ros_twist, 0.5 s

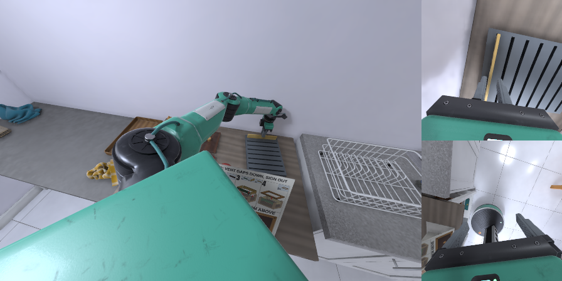R 429 -331 292, 0 0 -100, -34 -94 0, 110. L 750 446 70, 0 1 -100, -62 -78 0, 24. Base. Head 58 48. Camera 98 67 750, 35 57 -75, 85 -53 0

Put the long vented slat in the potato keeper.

right_twist: {linear: {x: 0.000, y: 0.000, z: 0.000}, angular: {x: 0.00, y: 0.00, z: 0.00}}
right_gripper: {position: 0.110}
left_twist: {linear: {x: -0.001, y: 0.001, z: -0.003}, angular: {x: 0.00, y: 0.00, z: 0.00}}
left_gripper: {position: 0.024}
cmd_vel: {linear: {x: 0.000, y: 0.000}, angular: {z: 0.000}}
head: {pan: 0.00, tilt: 0.00}
